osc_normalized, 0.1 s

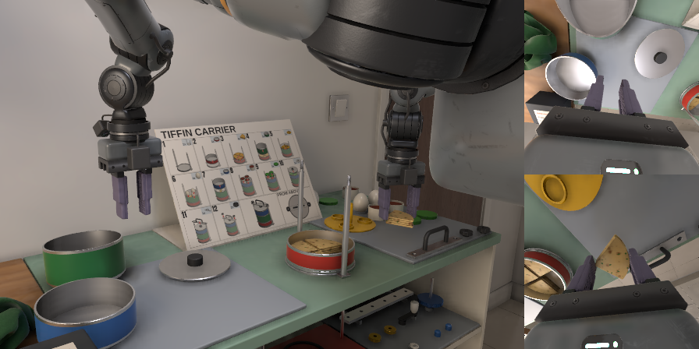R 483 -390 84, 0 0 -100, -42 -91 0, 60. L 600 200 170, 0 0 -100, 0 -100 0, 30. Base. Camera -148 489 414, 77 -59 -23, -60 -80 1

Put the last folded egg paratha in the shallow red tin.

[-0.001, 0.076, -0.001, 0.002, 0.000, -0.126, -0.20, 0.000, 0.000, 0.000, 0.000, 0.000, 0.000, 0.37, 0.000, 0.000, 0.000]
